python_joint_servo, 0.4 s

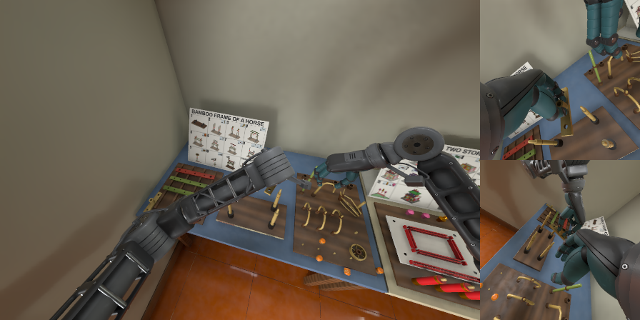R joints 59 54 -42 96 98 -86 -41, 536 -253 279, 0 -1 -100, 24 97 -1, 36, tips 15 21 124, 24 73 126, 7 72 126, -10 40 66. L joints 60 4 -56 92 27 -94 48, 562 -90 240, 1 -1 -100, -97 24 -1, 11, tips 15 -34 124, 24 -59 125, 6 -61 125, -10 -41 58. Torso joints 307. Base. Camera 237 7 717, 64 6 -76, 9 -100 0
right.servo_j([1.035, 0.939, -0.727, 1.671, 1.715, -1.501, -0.708])
right.gripper.move(0.036)
right.move_thumb(0.015, 0.021, 0.124)
right.move_index(0.024, 0.073, 0.126)
right.move_middle(0.007, 0.072, 0.126)
right.move_ring(-0.010, 0.040, 0.066)
left.servo_j([1.050, 0.062, -0.979, 1.598, 0.463, -1.639, 0.830])
left.gripper.move(0.011)
left.move_thumb(0.015, -0.034, 0.124)
left.move_index(0.024, -0.059, 0.125)
left.move_middle(0.006, -0.061, 0.125)
left.move_ring(-0.010, -0.041, 0.058)
torso.move(0.307)
base.move(0.000, 0.000, 0.000)

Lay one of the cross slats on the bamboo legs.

right.servo_j([1.050, 0.949, -0.749, 1.672, 1.727, -1.490, -0.709])
right.move_middle(0.006, 0.072, 0.126)
left.servo_j([1.171, 0.014, -1.187, 1.620, 0.489, -1.825, 1.309])
left.gripper.move(0.000)
left.move_thumb(0.016, -0.041, 0.123)
left.move_index(0.023, -0.055, 0.124)
left.move_middle(0.006, -0.058, 0.124)
left.move_ring(-0.010, -0.041, 0.059)
